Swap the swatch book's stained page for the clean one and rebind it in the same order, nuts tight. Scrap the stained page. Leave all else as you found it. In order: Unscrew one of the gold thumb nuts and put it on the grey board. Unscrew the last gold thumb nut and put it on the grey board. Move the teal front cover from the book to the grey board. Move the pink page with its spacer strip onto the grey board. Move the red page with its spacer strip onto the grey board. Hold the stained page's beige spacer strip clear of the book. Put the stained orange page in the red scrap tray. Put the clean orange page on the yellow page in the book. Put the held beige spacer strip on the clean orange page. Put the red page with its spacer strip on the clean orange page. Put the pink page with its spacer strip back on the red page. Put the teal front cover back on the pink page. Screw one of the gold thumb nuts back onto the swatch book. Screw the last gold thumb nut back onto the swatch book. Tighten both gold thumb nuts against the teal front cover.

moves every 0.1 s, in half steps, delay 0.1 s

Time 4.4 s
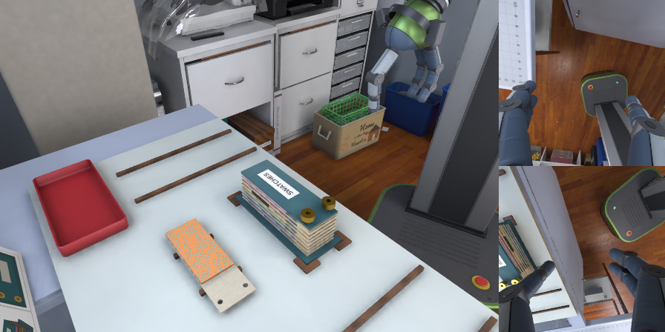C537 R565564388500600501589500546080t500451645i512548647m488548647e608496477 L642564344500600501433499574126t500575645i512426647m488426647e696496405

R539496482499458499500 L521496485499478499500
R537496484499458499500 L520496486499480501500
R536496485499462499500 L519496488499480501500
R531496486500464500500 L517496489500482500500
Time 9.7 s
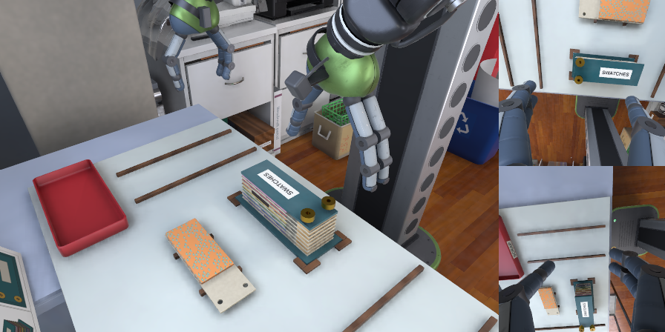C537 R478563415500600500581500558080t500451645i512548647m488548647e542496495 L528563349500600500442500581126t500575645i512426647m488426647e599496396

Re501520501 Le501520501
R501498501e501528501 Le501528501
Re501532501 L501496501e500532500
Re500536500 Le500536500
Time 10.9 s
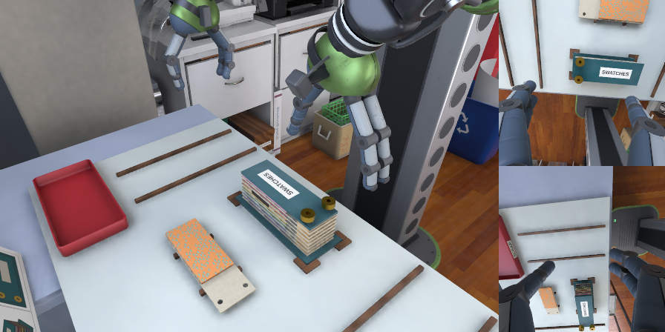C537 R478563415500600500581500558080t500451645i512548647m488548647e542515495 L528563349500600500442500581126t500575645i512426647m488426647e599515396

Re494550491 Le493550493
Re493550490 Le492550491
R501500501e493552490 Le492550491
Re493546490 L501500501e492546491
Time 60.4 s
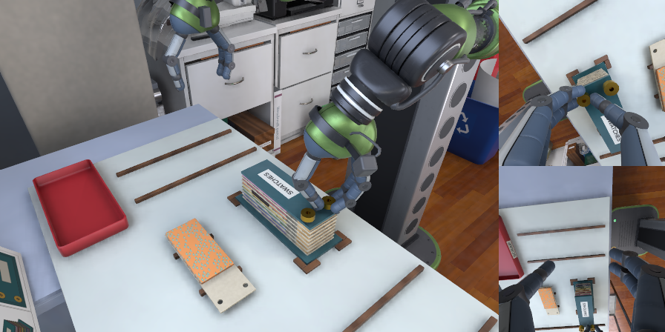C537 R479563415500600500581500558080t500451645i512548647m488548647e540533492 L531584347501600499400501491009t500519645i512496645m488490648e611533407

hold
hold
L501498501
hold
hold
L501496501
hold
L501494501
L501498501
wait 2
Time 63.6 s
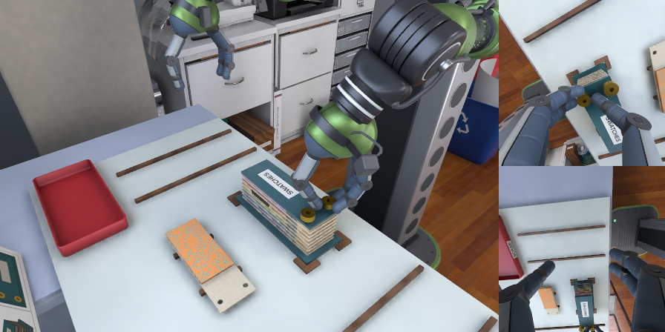C537 R478563415500600500581500558080t500451645i512548647m488548647e540533492 L531584347501600499400501490016t500523645i512494645m488486648e611533408

L501500501t500497500
Lt500495500i500495500m500496499
Li500491501m500495499
Li500491501m500496499
Li500494501
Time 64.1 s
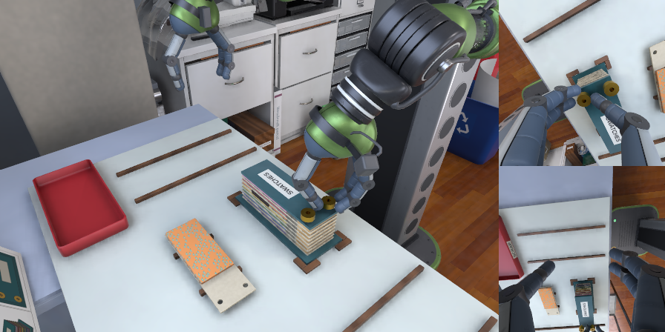C537 R478563415500600500581500558080t500451645i512548647m488548647e540533492 L531584347501600499400501490018t500521645i512488645m488483647e611533408

hold
Lt500498500
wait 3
L501498501500506500500t500498499
L501500501500526500500
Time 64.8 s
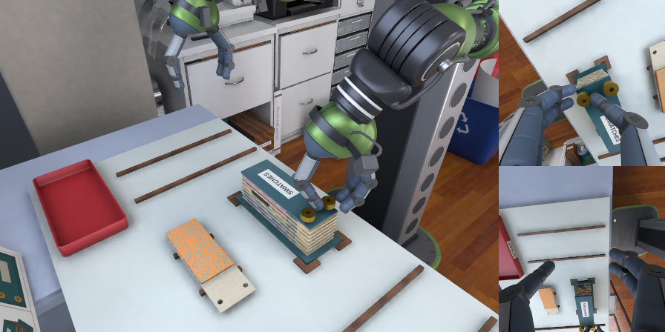C537 R478563415500600500581500558080t500451645i512548647m488548647e540533492 L531584347501600499400501491021t500520646i512483646m488481647e611533408

L501500501500546500500t500497499
L501500501500558500500
L503498503500562500500
L503498500500562500500
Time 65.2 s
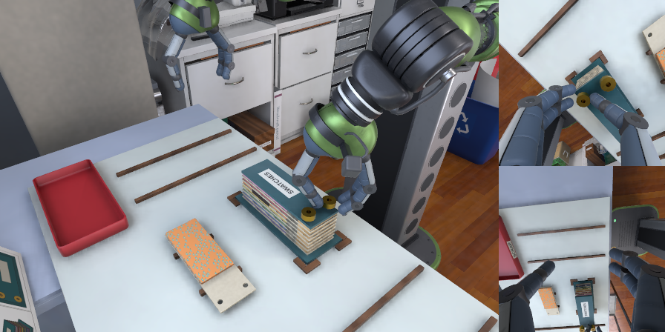C537 R478563415500600500581500558080t500451645i512548647m488548647e540533492 L530584347501600498402501518020t500519645i512483646m488481647e609533406

L501498501500564500500t500498500
L501498501501564499500
L503500503501562499500
L501500501501556499500
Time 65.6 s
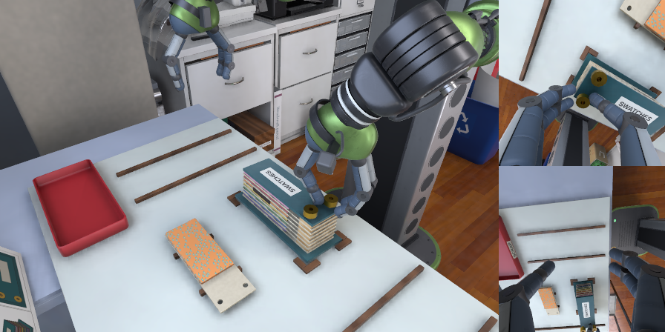C537 R478563415500600500581500558080t500451645i512548647m488548647e540533492 L530584347500600498416501554020t500519646i512483646m488481647e605533402

L501500501500536500500
L501498501
hold
hold
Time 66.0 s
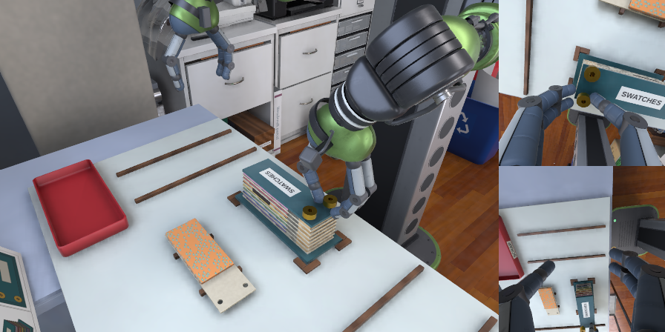C537 R478563415500600500581500558080t500451645i512548647m488548647e540533492 L530584347500600498429501570021t500520646i512483646m488481647e602533399

hold
L503498500t500497499
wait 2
Lt500498500i500504501m500506500
Lt500499500
Li500504500m500506499
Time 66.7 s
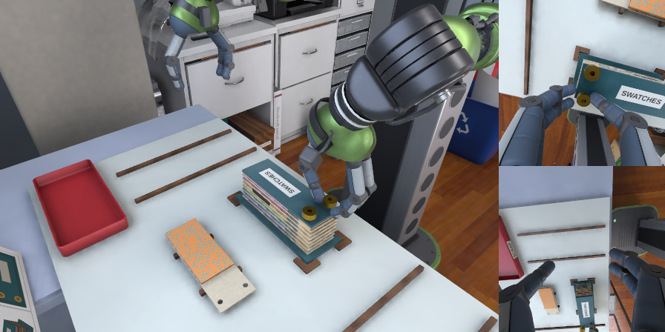C537 R478563415500600500581500558080t500451645i512548647m488548647e540533492 L530584347500600498429501570019t500520646i512484647m488483647e602533399

L501500501i500506500m500506500
Li500506500m500506500
Li500505500m500505500
L501498501i500506499m500506499
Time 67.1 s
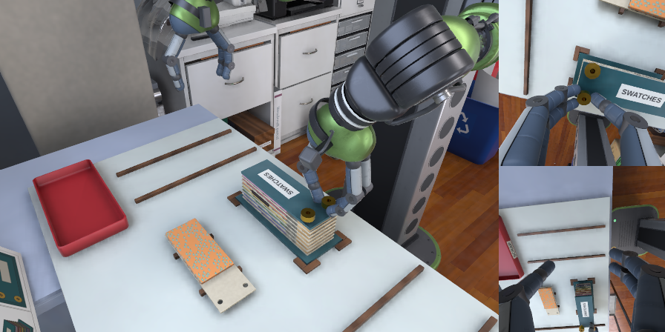C537 R478563415500600500581500558080t500451645i512548647m488548647e540533492 L530584347500600498429501570014t500521646i512490647m488490647e602533399

Lt500496499i500502499m500502499
L501498501500500500500t500492497i500504498m500505498
Lt500489496i500506497m500507497
Lt500488496i500507497m500508497
hold
hold
hold
hold
L501498501
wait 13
L501498501500492500500
L501498501500464500500
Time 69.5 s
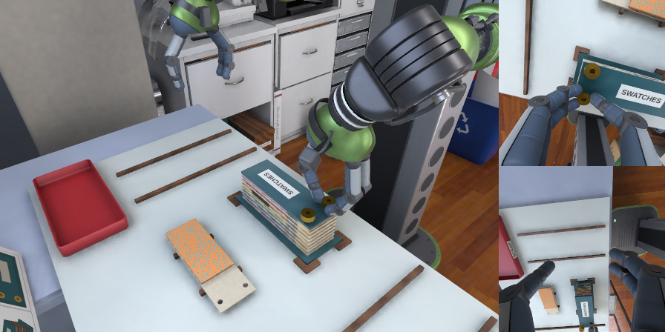C537 R478563415500600500581500558080t500451645i512548647m488548647e540533492 L530584347500600498429501570011t500519646i512492647m488491647e602533399

L500498500500436500500
L501498499500418500500
L501498499499412501500
L501498501499408501500
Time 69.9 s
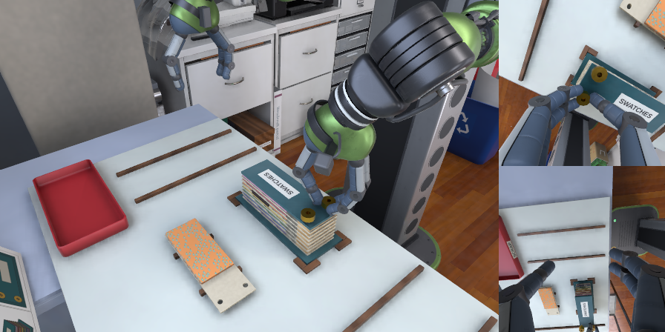C537 R478563415500600500581500558080t500451645i512548647m488548647e540533492 L530584347501600499410501544010t500519645i512493646m488491647e605533402

L501498501499412501500i500504498m500510495
L501498504499438501500
L501498504i500501500m500514494
L501498504499490501500
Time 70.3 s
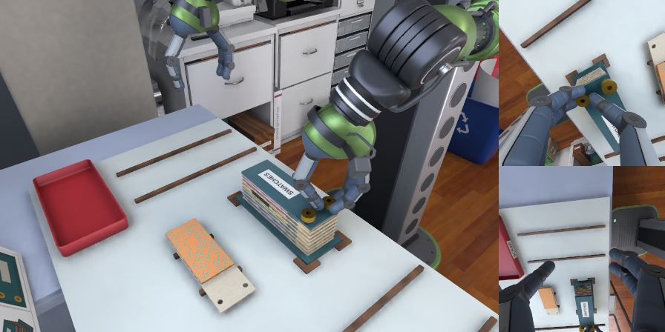C537 R478563415500600500581500558080t500451645i512548647m488548647e540533492 L530584347501600499400501495008t500517645i512496645m488488648e610533407

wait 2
L501498501t500494498i500499500m500511496
Lt500498499i500499500m500504499
Lt500501500m500499500
Lt500502500i500498500m500498500
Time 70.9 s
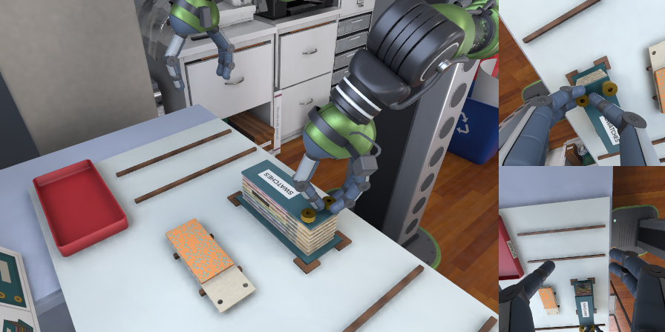C537 R478563415500600500581500558080t500451645i512548647m488548647e540533492 L530584347501600498400501490010t500518645i512496645m488486648e611533407

Lt500503500i500496500m500497499
Lt500504500i500495500m500496499
Li500486501m500495499
Lt500500501i500484501m500497499
Lt500498500
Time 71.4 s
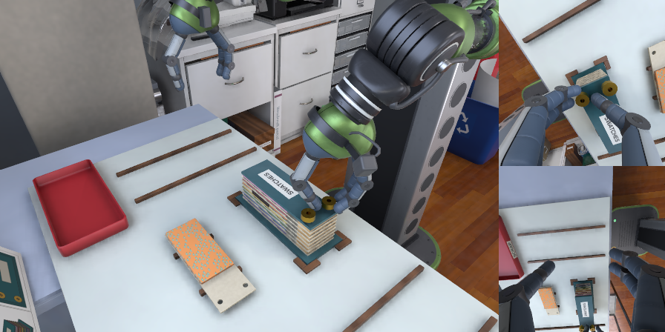C537 R478563415500600500581500558080t500451645i512548647m488548647e540533492 L530584347501600499400501490021t500522645i512487646m488481647e611533407

Li500496501
Li500501501
Lt500499500
hold
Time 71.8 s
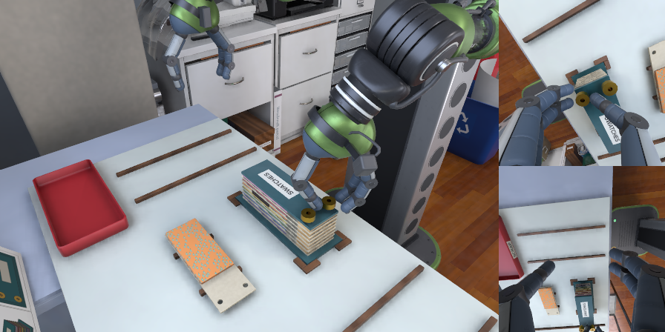C537 R478563415500600500581500558080t500451645i512548647m488548647e540533492 L530584347501600499400501490023t500520645i512480647m488481646e611533407

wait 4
L501500501500512500500
L501500501500532500500
L501500501500550500500
L501498501500560500500
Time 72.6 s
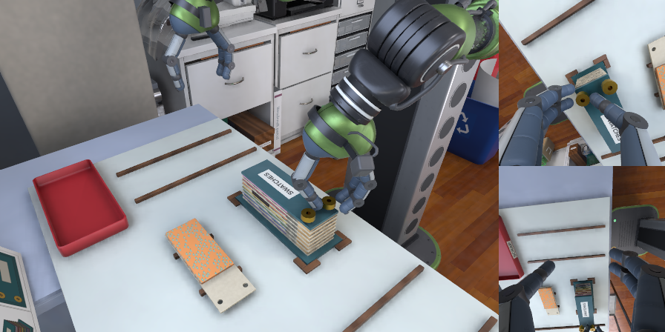C537 R478563415500600500581500558080t500451645i512548647m488548647e540533492 L530584347501600498400501498022t500520646i512481647m488481646e610533407

L503498500500562500500
L504498501500562500500
L504498501500562500500
L501498501500562500500
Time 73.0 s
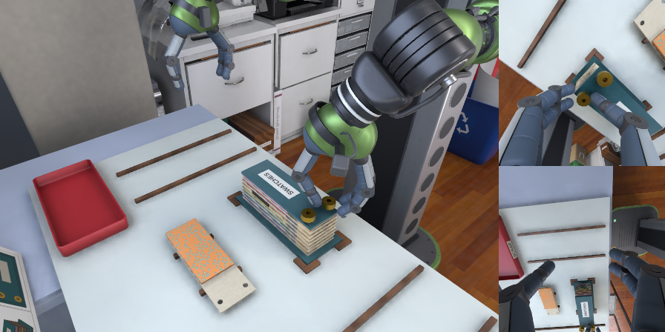C537 R478563415500600500581500558080t500451645i512548647m488548647e540533492 L530584347500600498406501534023t500521646i512481647m488481646e607533404

L503498500501562499500t500498499
L501500501501552499500
hold
Lt500497499
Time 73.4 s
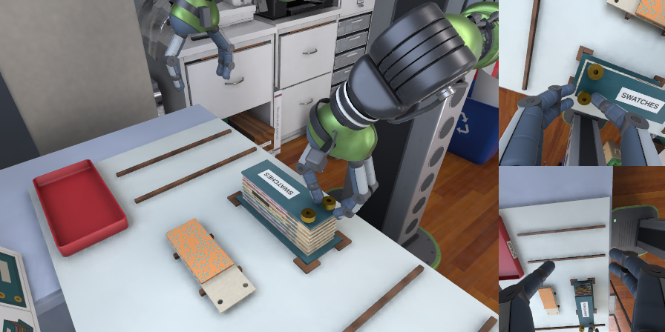C537 R478563415500600500581500558080t500451645i512548647m488548647e540533492 L530584347500600498425501566023t500521646i512481647m488481646e603533400

L504498501500502500500
hold
L501498501
Lt500497500
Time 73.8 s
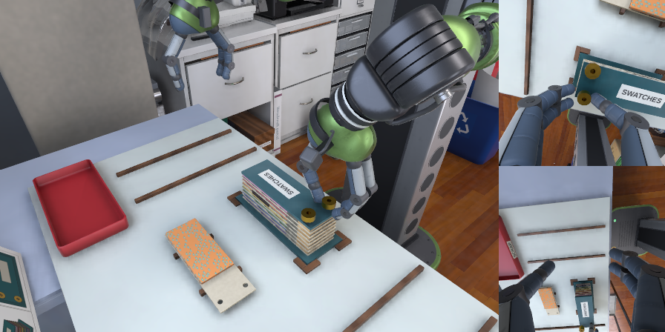C537 R478563415500600500581500558080t500451645i512548647m488548647e540533492 L530584347500600498429501570023t500521645i512481647m488481646e602533399

Lt500496500
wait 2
Lt500497499
hold
Lt500498499i500505500m500505500
hold
Lt500499500i500506500m500505500
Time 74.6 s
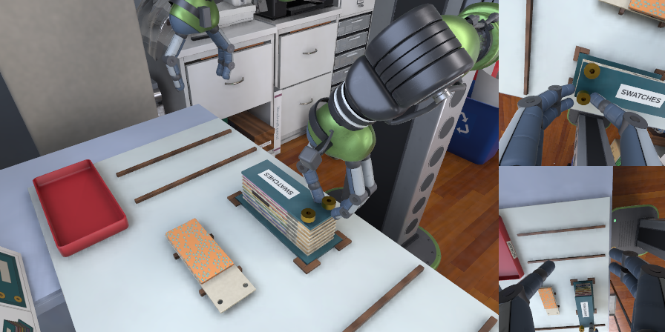C537 R478563415500600500581500558080t500451645i512548647m488548647e540533492 L530584347500600498429501570021t500520646i512482647m488482646e602533399

Li500506500m500505500
L501498501i500506500m500505500
Li500506499m500505500
Li500506499m500505500
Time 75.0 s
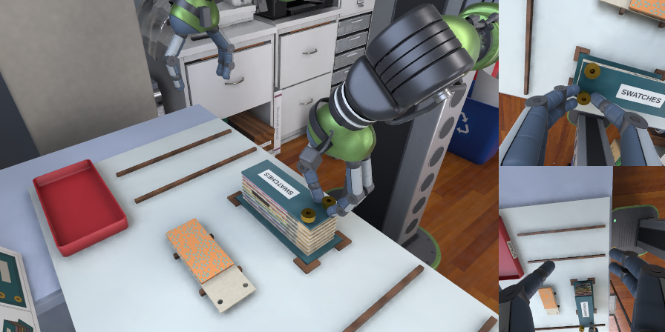C537 R478563415500600500581500558080t500451645i512548647m488548647e540533492 L530584347500600498429501570015t500521646i512489647m488488647e602533399

Lt500497499i500501499m500501499
Lt500494498i500503499m500503499
Lt500490496i500506497m500505497
Lt500488496i500508497m500507497
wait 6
L501498501
hold
hold
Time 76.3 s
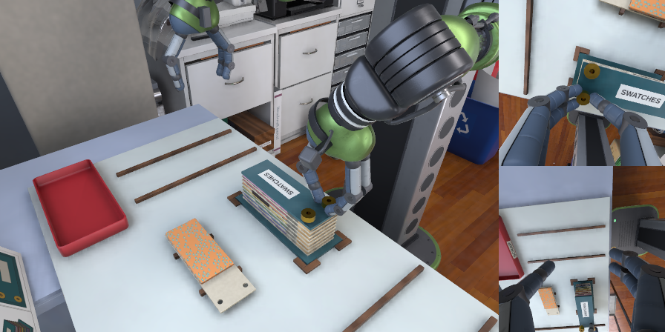C537 R478563415500600500581500558080t500451645i512548647m488548647e540533492 L530584347500600498428501570011t500519645i512491647m488490646e602533399

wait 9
L501498501500496500500
L501498501500488500500
L501498501500482500500
L501498501500478500500
L500498500500478500500
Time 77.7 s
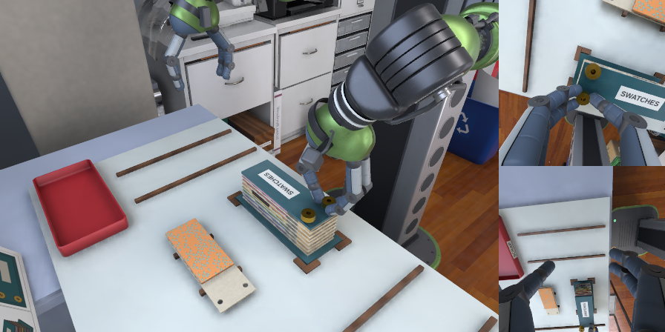C537 R478563415500600500581500558080t500451645i512548647m488548647e540533492 L530584347500600498425501566010t500518645i512492647m488490646e603533399

L501498499500476500500
L501498499499476501500
L503498500499476501500
L501498501499476501500
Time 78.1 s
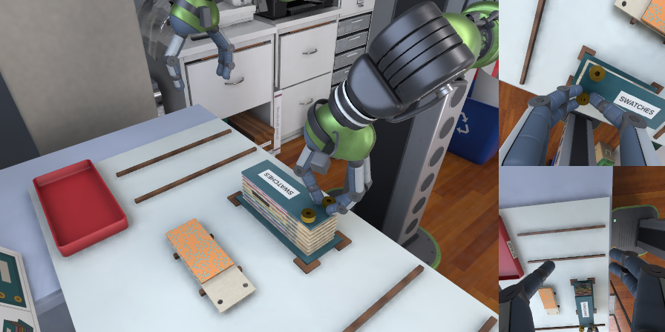C537 R478563415500600500581500558080t500451645i512548647m488548647e540533492 L530584347501600498416501554010t500518645i512492646m488490646e604533401

L501498501500476500500
L501498501500476500500
L503498500500478500500
L501498501500478500500
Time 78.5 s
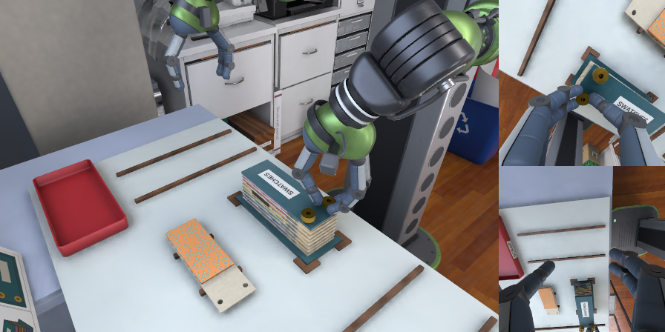C537 R478563415500600500581500558080t500451645i512548647m488548647e540533492 L530584347501600498409501541009t500518645i512493646m488490646e606533403

L501498501500476500500
L501498501499476501500i500505498m500508497
L503498500499476501500
L501498501500476500500
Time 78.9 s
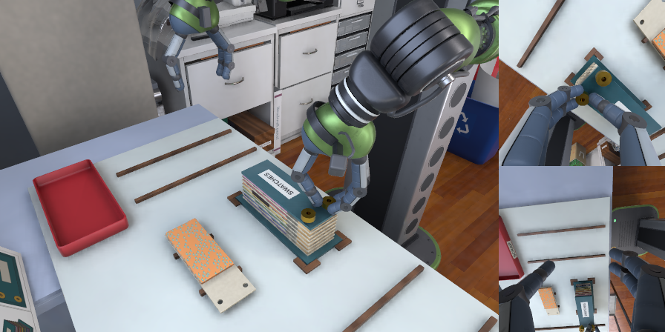C537 R478563415500600500581500558080t500451645i512548647m488548647e540533492 L530584347501600498404501528010t500518645i512494646m488489647e607533404

L501500501500476500500i500503498m500510496
L501498501500508500500
hold
hold
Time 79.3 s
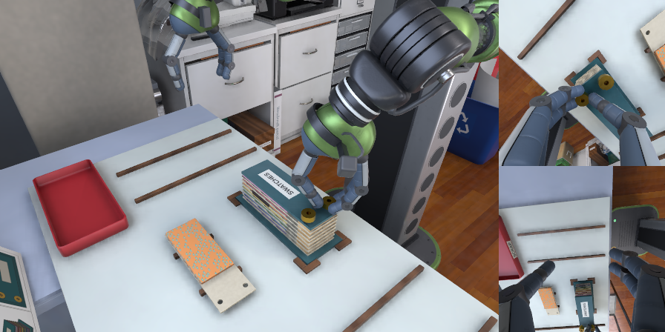C537 R478563415500600500581500558080t500451645i512548647m488548647e540533492 L530584347501600498402501518009t500517645i512495646m488488647e608533405

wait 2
Lt500496499i500501500m500506498
Lt500501500i500501500m500501500
Lt500501500i500498500m500498500
Lt500502500i500497500m500497500
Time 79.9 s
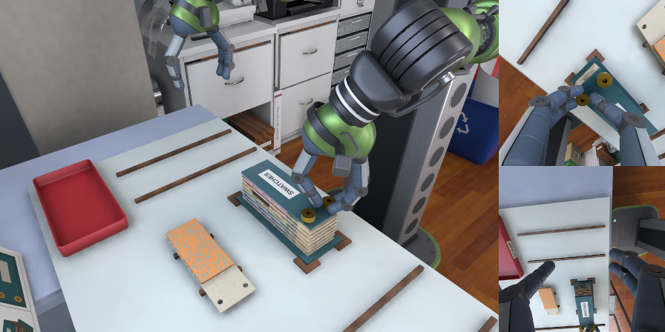C537 R478563415500600500581500558080t500451645i512548647m488548647e540533492 L530584347501600498403501524012t500520646i512494646m488487647e608533405

Lt500503500i500495500m500496500
hold
hold
Lt500499500i500494500m500497500
Lt500497500i500493501
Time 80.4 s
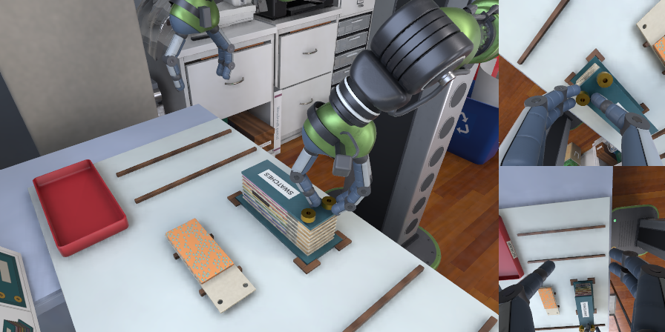C537 R478563415500600500581500558080t500451645i512548647m488548647e540533492 L530584347501600498403501524019t500522646i512489646m488484647e608533405

hold
hold
Li500498500
hold
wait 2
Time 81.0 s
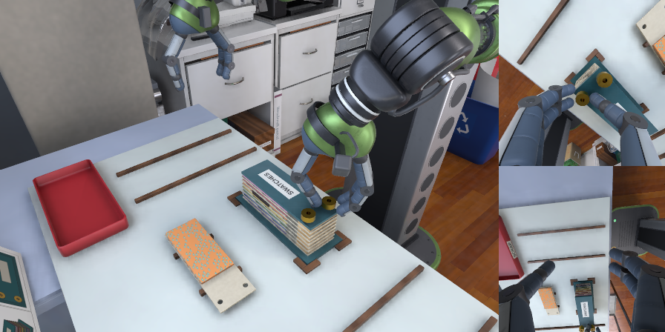C537 R478563415500600500581500558080t500451645i512548647m488548647e540533492 L530584347501600498403501524021t500520646i512482647m488481647e608533405

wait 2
L501500501500510500500
L501500501500528500500t500499499
L503500500500546500500
L504498501500554500500
L504498501500556500500
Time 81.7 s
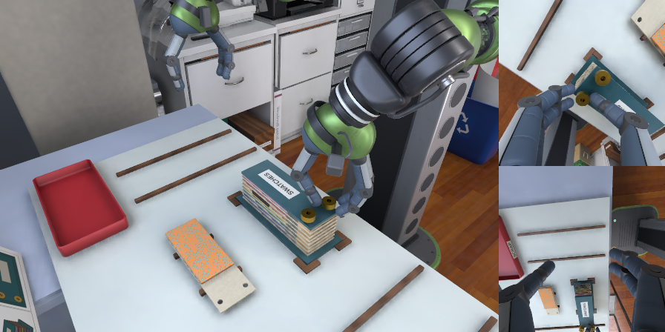C537 R478563415500600500581500558080t500451645i512548647m488548647e540533492 L530584347501600498407501538021t500520645i512482647m488481647e606533403

L503498500500556500500
L503498500500548500500t500499500
hold
hold
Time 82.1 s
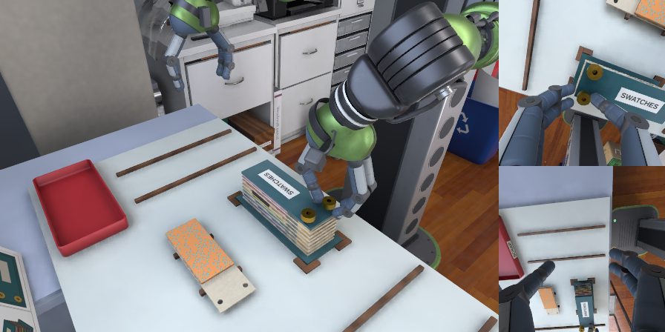C537 R478563415500600500581500558080t500451645i512548647m488548647e540533492 L530584347500600497425501566022t500520645i512482647m488481647e603533400

L503500503t500498500
hold
L506500503
Lt500497500
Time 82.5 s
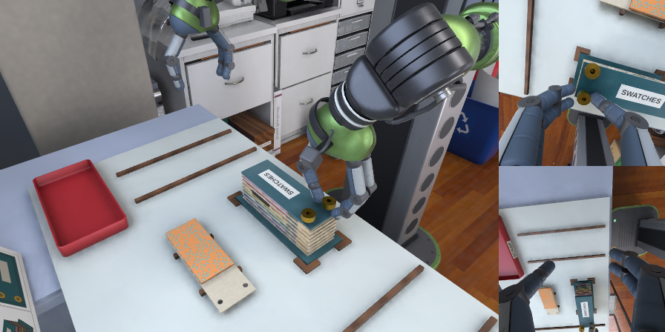C537 R478563415500600500581500558080t500451645i512548647m488548647e540533492 L530584347500600498428501570022t500521646i512482647m488481647e602533399

Lt500497499
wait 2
Lt500498499i500505500m500506499
L501498501t500499500
Li500505500m500506500
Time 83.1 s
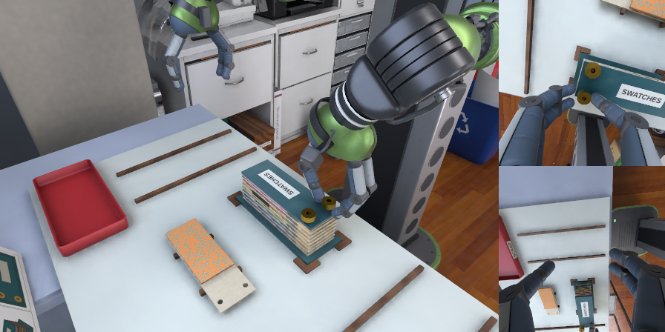C537 R478563415500600500581500558080t500451645i512548647m488548647e540533492 L530584347500600498428501570020t500521646i512484647m488484647e602533399

Lt500499500i500505500m500505500
Li500505500m500505500
Li500505500m500506500
Li500505500m500505500
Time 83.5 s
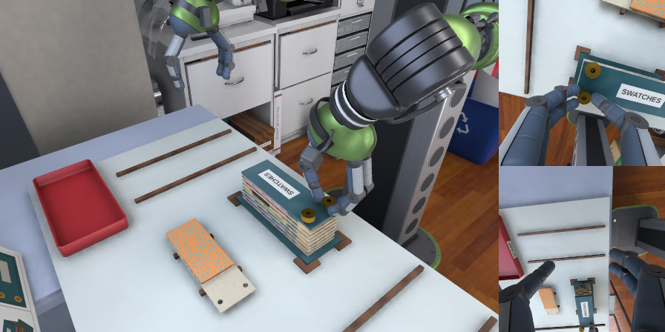C537 R478563415500600500581500558080t500451645i512548647m488548647e540533492 L530584347500600498428501570015t500521646i512489647m488490647e602533399

Li500506500m500501500
Lt500495498i500503498m500504498
Lt500486495i500509495m500510495
Lt500479491i500514492m500515492
Lt500478490i500515492m500516492
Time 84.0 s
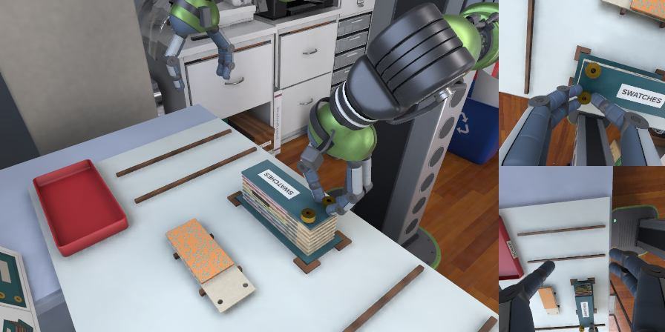C537 R478563415500600500581500558080t500451645i512548647m488548647e540533492 L530584347500600498428502570010t500520645i512492646m488493646e602533399

Lt500479491
Li500515493
hold
hold
hold
hold
L501498501
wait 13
L501498501500496500500
L501498501500488500500
L501498501500482500500
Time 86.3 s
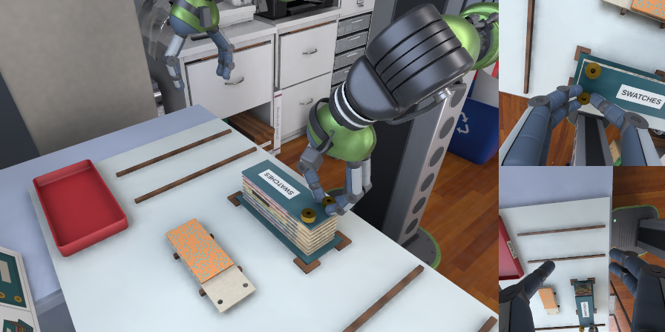C537 R478563415500600500581500558080t500451645i512548647m488548647e540533492 L530584347500600498427502568009t500519645i512492646m488493646e602533399

L501498501500478500500
L501498501500478500500
L500498500500476500500
L500496500500476500500
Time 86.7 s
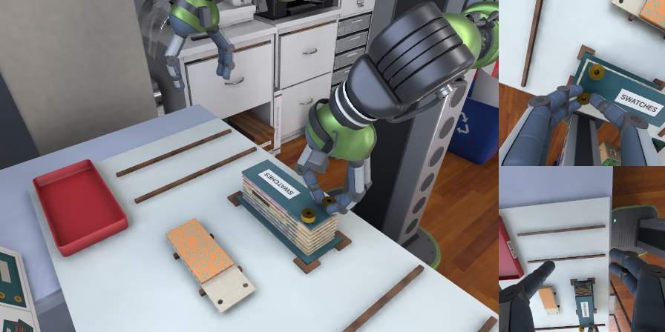C537 R478563415500600500581500558080t500451645i512548647m488548647e540533492 L530584347501600498419502558008t500519645i512493646m488493646e604533401

L500498500499476501500
L501498501499476501500
L501498501500476500500
L501498501500476500500
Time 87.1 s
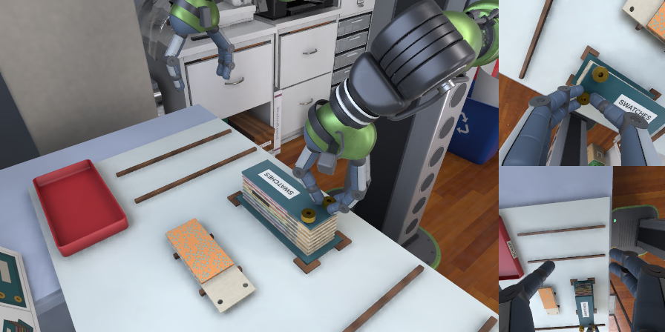C537 R478563415500600500581500558080t500451645i512548647m488548647e540533492 L530584347501600498411502546008t500518645i512494646m488493646e605533402

L501498501500476500500
L501498501499476501500i500512494m500517492
L501498501499476501500
L501498501499476501500
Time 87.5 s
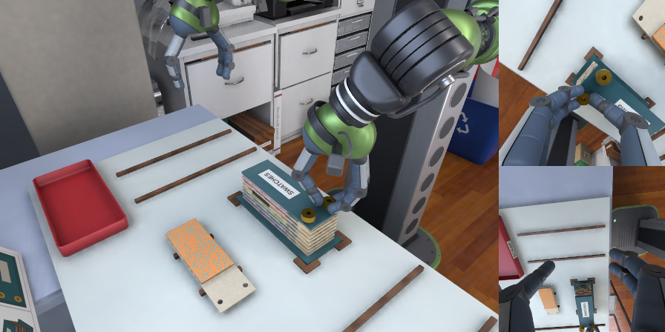C537 R478563415500600500581500558080t500451645i512548647m488548647e540533492 L530584347501600498405502533008t500518644i512494646m488492646e607533404

L501498501501476501500
L503498500500476500500
L501498499500474500500
L501498501500508500500m500518491
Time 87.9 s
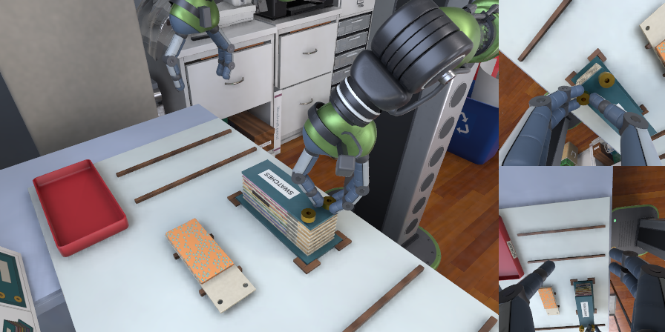C537 R478563415500600500581500558080t500451645i512548647m488548647e540533492 L530584347501600498402502519008t500518644i512494646m488492646e608533405

hold
hold
hold
hold
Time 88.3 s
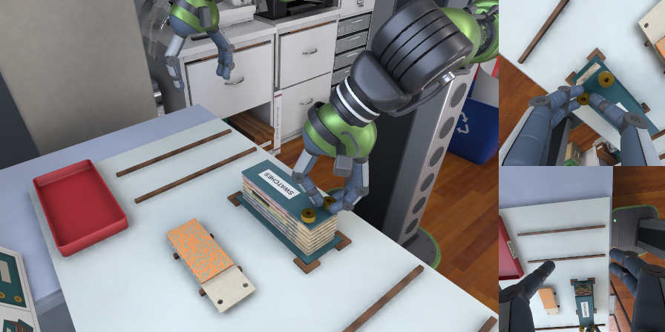C537 R478563415500600500581500558080t500451645i512548647m488548647e540533492 L530584347501600498403502524010t500519645i512493646m488491647e608533405

Lt500490496i500506497m500509496
Lt500499500i500501500m500501500
Lt500501500i500499500m500499500
Lt500503500i500498500m500497500
Lt500503500i500497500m500497500
L501500501
Lt500501500i500498500m500498500
Lt500498500i500498500
Lt500497500i500492500m500494500
Lm500494500
hold
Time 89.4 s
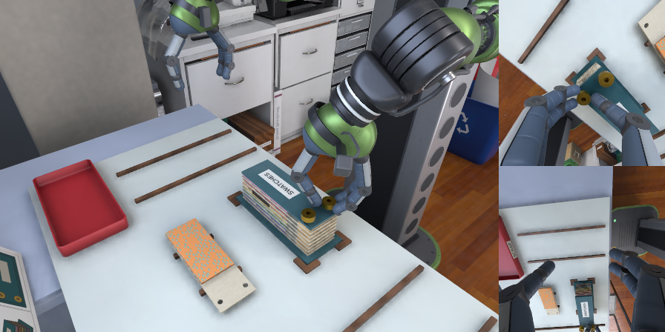C537 R478563415500600500581500558080t500451645i512548647m488548647e540533492 L530584347501600498403502524017t500521645i512488646m488486647e608533405

Lt500498500
hold
hold
Lt500498500
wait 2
L501498501500510500500
L503498500500530500500
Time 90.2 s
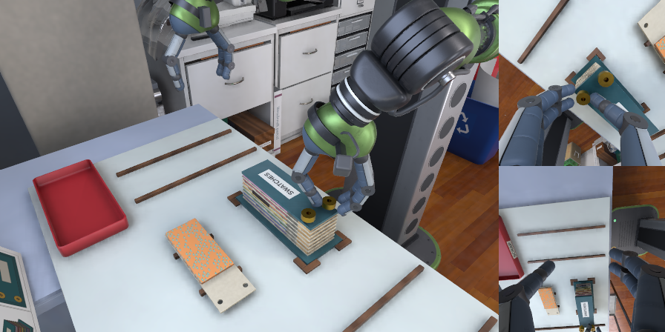C537 R478563415500600500581500558080t500451645i512548647m488548647e540533492 L530584347501600498403502524021t500520645i512482646m488482647e608533405

L503500500500546500500
L503500500500554500500
L503500500500556500500
L503498500500556500500
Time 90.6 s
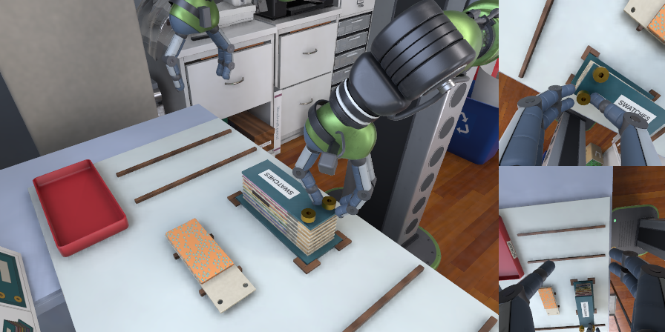C537 R478563415500600500581500558080t500451645i512548647m488548647e540533492 L530584347501600498413502550021t500520646i512482646m488482647e605533402

L503498500500546500500t500497499
L504498501501528499500
L501500501
hold
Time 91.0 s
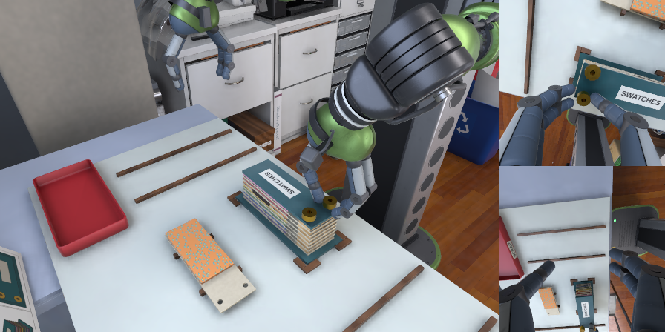C537 R478563415500600500581500558080t500451645i512548647m488548647e540533492 L530584347500600498428502570021t500520646i512482646m488482647e602533399

hold
L504498501
Lt500496499
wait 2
Lt500499500i500504500m500505500
Lt500499500
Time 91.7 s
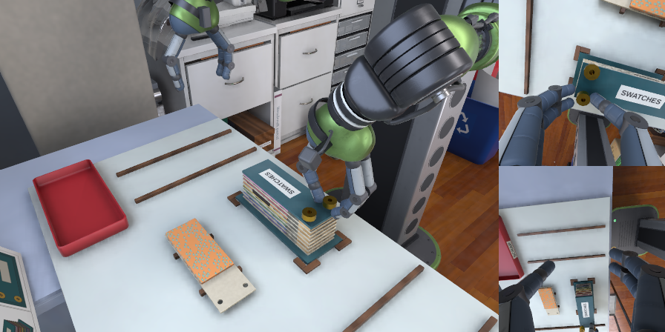C537 R478563415500600500581500558080t500451645i512548647m488548647e540533492 L530584347501600498429502570021t500520645i512482646m488482647e602533399

Lt500499500i500504500m500505500
L501500501t500499500i500504500m500505500
Li500504501m500505500
Li500504501m500505500
